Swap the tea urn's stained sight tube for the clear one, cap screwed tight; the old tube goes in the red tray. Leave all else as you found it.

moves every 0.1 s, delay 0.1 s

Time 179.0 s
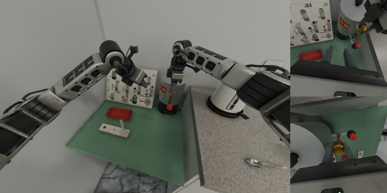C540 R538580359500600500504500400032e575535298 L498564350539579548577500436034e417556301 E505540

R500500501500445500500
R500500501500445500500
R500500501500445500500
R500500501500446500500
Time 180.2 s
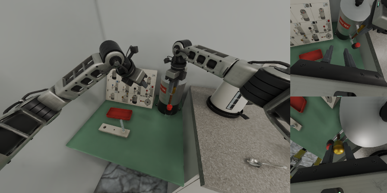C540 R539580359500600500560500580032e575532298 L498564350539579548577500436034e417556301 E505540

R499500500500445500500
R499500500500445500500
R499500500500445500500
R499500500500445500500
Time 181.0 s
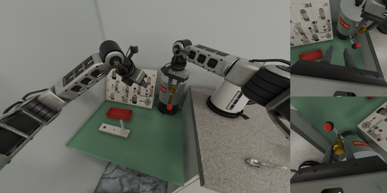C540 R538580359500600500416500554032e575531298 L498564350539579547577500436034e417556301 E505540

R499500500500445500500
R499500500500445500500
R500500500500449500514
R500500500500468500510
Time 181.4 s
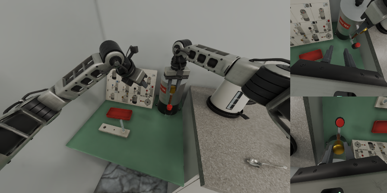C540 R538580359500600500401500486037e575531298 L498564350539579547577500436034e417556301 E505540

R500500500500492500500
R500500500500521500500
R500500500500544500500
R500500500500553500500
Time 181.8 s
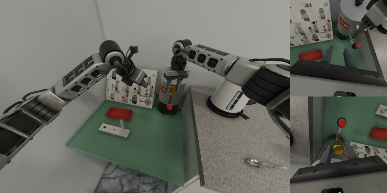C540 R538580359500600500400500500042e575531298 L498564350539579547577500436034e417556301 E505540

R500500500500554500500
R500500500500555500500
R500500500500555500500
R500500500500555500500
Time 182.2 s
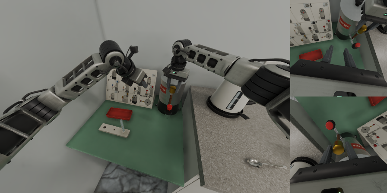C540 R538580359500600500425500566042e575531298 L498564350539579547577500436034e417556301 E505540

R500500500500554500500
R500500500500554500500
R501500500500555500500
R501500500500555500500
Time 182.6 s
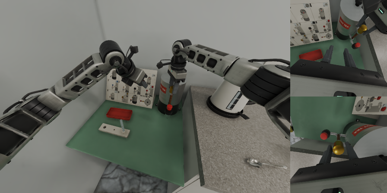C540 R538580359500600500496500600042e575531298 L498564350539579547577500436034e417556301 E505540

R500500500500554500500e500505500 Le500499500
R500500500500554500500
R500500500500555500500
R500500500500555500500
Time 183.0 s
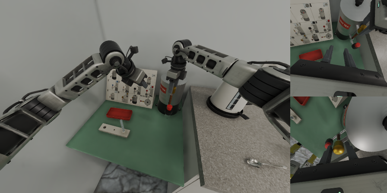C540 R538580359500600500571500571042e575533298 L498565350539579547577500436034e417556301 E505540

R500500500500554500500
R500500500500554500500
R500500500500555500500
R500500500500555500500
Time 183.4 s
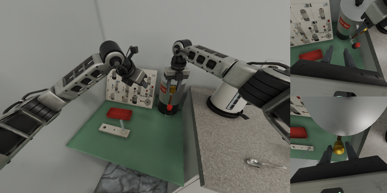C540 R538580359500600500600500497042e575533298 L498565350539579547577500436034e417556301 E505540

R500500500500554500500
R500500500500554500500
R500500500500555500500
R500500500500555500500
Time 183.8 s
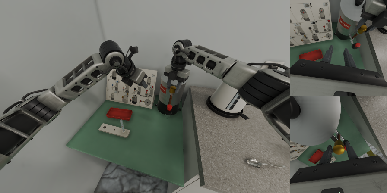C540 R538580359500600500566500425042e575534298 L498565350539579547577500436034e417556300 E505540

R500500500500554500500
R500500500500554500500
R500501500500555500500
R500501500500555500500
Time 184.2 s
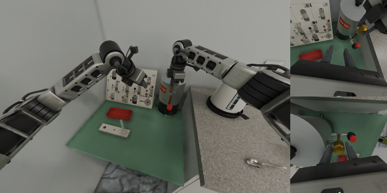C540 R538580359500600500479500402042e575535298 L498565350539579547577500436034e417556301 E505540

R500500499500551500500
R500500499500532500500
R500500500
hold
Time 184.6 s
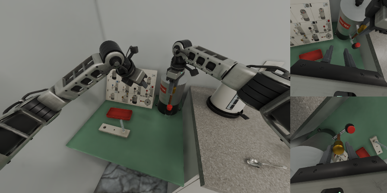C540 R538580359500600501436500423042e575535298 L498565350539579547577500436034e417556301 E505540

R500499500500500500460
R500499500500500500460
R500500500499500500468
hold
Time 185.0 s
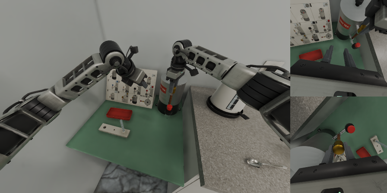C540 R538580359500600500436500424032e575535298 L498565350539579547577500436034e417556300 E505540

hold
hold
R500500500500477500500
R500500500500454500500
R500499500500446500500
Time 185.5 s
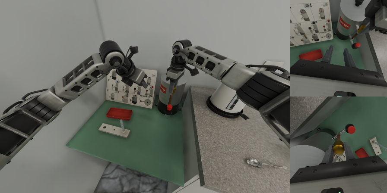C540 R538580359500600500455500411032e575535298 L498565350539579547577500436034e417556301 E505540

R500500500500446500500
R500500500500445500500
R500499500500445500500
R500499500500445500500
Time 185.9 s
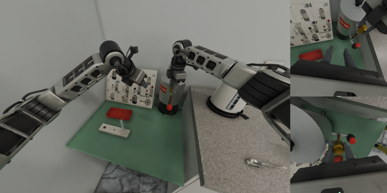C540 R538580359500600500535500406032e575534298 L498565350539579547577500436034e417556301 E505540

R500499500500445500500
R500499500500446500500
R500500500500446500500
R500500500500445500500
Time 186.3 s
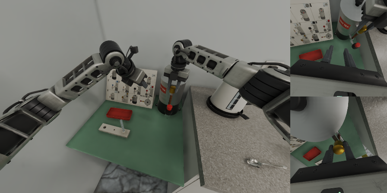C540 R538580359500600500592500461032e575533298 L498565350539579547577500436034e417556301 E505540

R500499500500445500500
R500500500500445500500
R500500500500446500500
R500500500500446500500
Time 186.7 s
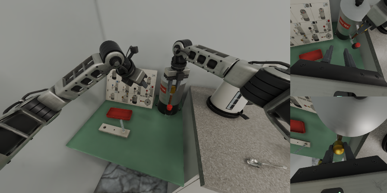C540 R538580359500600500591500541032e575532298 L498565350539579547577500436034e417556301 E505540

R499500500500445500500
R499499500500445500500
R499499500500445500500
R499500500500445500500
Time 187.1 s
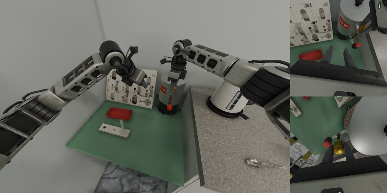C540 R538580359500600500532501595032e575532298 L498565350539579547577500436034e417556300 E505540

R499500500500445500500
R499500500500445500500
R499500500500446500500
R499499500500446500500
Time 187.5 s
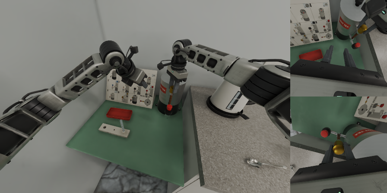C540 R538580359500600499462501592032e575531298 L498565350539579547577500436034e417556300 E505540

R499499500500445500500
R499499500500445500500
R499500500500445500500
R499500500500445500500
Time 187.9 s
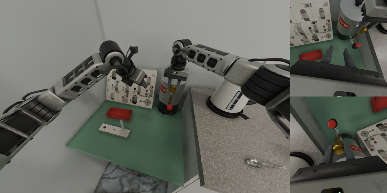C540 R538580359500600500406501535032e575531298 L498565350539579547577500436034e417556300 E505540

R500500500500449500514
R500500500500468500511
R500500500500489500500
hold
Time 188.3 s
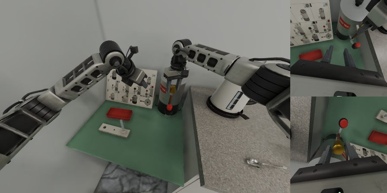C540 R538580359500600500406500467046e575530298 L498565350539579547577500436034e417556301 E505540

R500500500500504500500
R500500500500523500500
R501500500500542500500
R501500500500551500500
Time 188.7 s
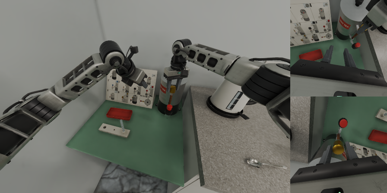C540 R538580359500600500401500489043e575530298 L498565350539579547577500436034e417556300 E505540

R500500500500553500500
R500500500500554500500
R500500500500554500500
R500500500500554500500
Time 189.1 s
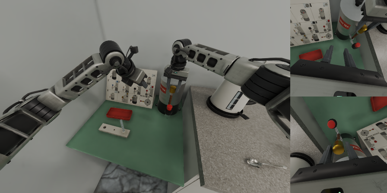C540 R538579359500600500423501564043e575531298 L498565350539579547577500436034e417556301 E505540

R500500500500553500500
R500500500501553500500
R500500500501553500500e502505500
R500500500500553500500
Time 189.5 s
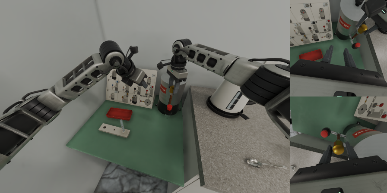C540 R538579359500600500482500598043e575531298 L498565350539579547577500436034e417556301 E505540

R500500500500554500500
R500500500500554500500
R500500500500553500500
R500500500500553500500
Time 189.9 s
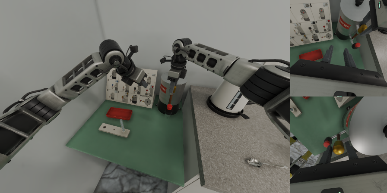C540 R538579359500600500559500581043e575532298 L498564350539579548577500436034e417556301 E505540

R500500500500553500500
R500500500500553500500
R500500500501554500500
R500500500500554500500
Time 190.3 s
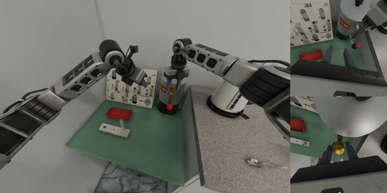C540 R538579359500600500600500504043e575532298 L498564350539579547577500436034e417556301 E505540

R500500500500553500500
R500500500500553500500
R500500500500550500500
R500500500500531500500
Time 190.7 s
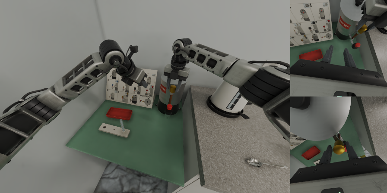C540 R538579359500600500579500439043e575532298 L498564350539579547577500436034e417556301 E505540

R500501500500511500500
hold
R500500500500500500460
R500499500500500500460
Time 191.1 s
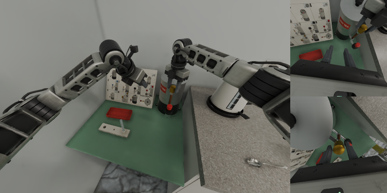C540 R538579359500600500559500419043e575533298 L498564350539579547577500436034e417556301 E505540

R500499500500500500461
hold
R500499500500496500500
R500499500500478500500
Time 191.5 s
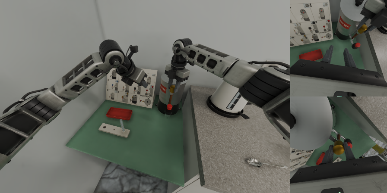C540 R538579359500600500558500419032e575533298 L498564350539579547577500436034e417556301 E505540

R499499500500459500500
R499499500500451500500
R500499500500449500500
R500499500500448500500
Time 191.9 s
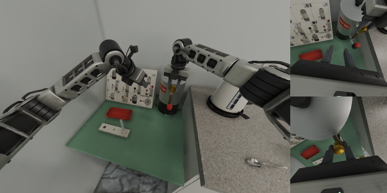C540 R538579359500600500590500457032e575532298 L498564350539579547577500436034e417556301 E505540

R500499500500449500500
R500499500500449500500
R500499500500449500500
R500499500500448500500
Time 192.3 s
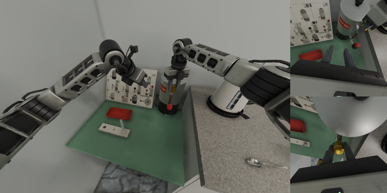C540 R538579359500600500591500542032e575531298 L498564350539579547577500436034e417556301 E505540

R500499500500448500500
R500499500500449500500
R500499500500449500500
R500499500500449500500
